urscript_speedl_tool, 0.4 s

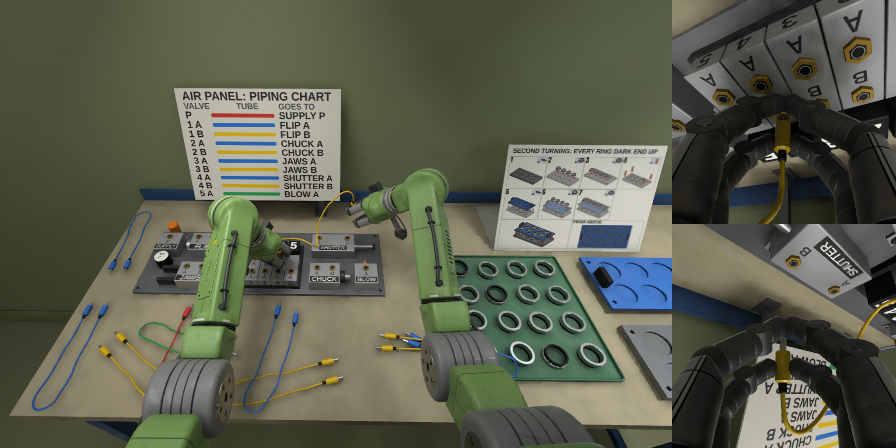R 56 588 611, -46 73 51, -74 0 -67, 0, tips 19 -4 147, 18 7 148, -18 11 147, -18 -13 147. L -156 673 534, 16 92 35, -90 -1 43, 0, tips 18 6 146, 18 -6 146, -18 -12 147, -18 10 147. Base. Head 0 46. Camera 745, 0 72 70, 100 0 0

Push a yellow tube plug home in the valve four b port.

speedl(in_tool([0.000, 0.000, 0.000, 0.00, 0.00, 0.00]), a=5) # right
rq_move(255) # right
set_thumb([0.000, 0.000, 0.000]) # right
set_index([0.000, 0.000, 0.000]) # right
set_middle([0.000, 0.000, 0.000]) # right
set_ring([0.000, 0.000, 0.000]) # right
speedl(in_tool([-0.003, -0.001, -0.008, 0.00, 0.00, 0.00]), a=5) # left
rq_move(255) # left
set_thumb([0.000, 0.000, 0.000]) # left
set_index([0.000, 0.000, 0.000]) # left
set_middle([0.000, 0.000, 0.000]) # left
set_ring([0.000, 0.000, 0.000]) # left
set_base([0.000, 0.000, 0.000])
set_head([0.00, 0.00])
